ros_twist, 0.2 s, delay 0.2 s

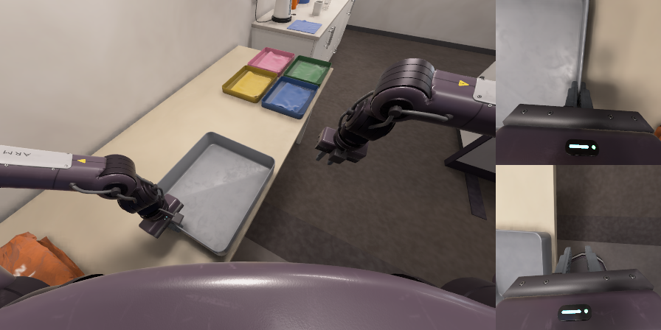R 456 -239 213, 26 1 -97, -36 -92 -11, 26. L 292 231 57, -8 -15 -98, -87 49 0, 4. Base. Head 0 55. Camera 127 1 653, 57 0 -82, 0 -100 0

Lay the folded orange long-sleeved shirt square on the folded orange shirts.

right_twist: {linear: {x: 0.000, y: 0.002, z: 0.000}, angular: {x: 0.00, y: 0.00, z: 0.00}}
right_gripper: {position: 0.026}
left_twist: {linear: {x: 0.000, y: 0.002, z: -0.001}, angular: {x: 0.00, y: 0.00, z: 0.00}}
left_gripper: {position: 0.000}
cmd_vel: {linear: {x: 0.166, y: -0.091}, angular: {z: 0.00}}
head: {pan: 0.00, tilt: 0.00}
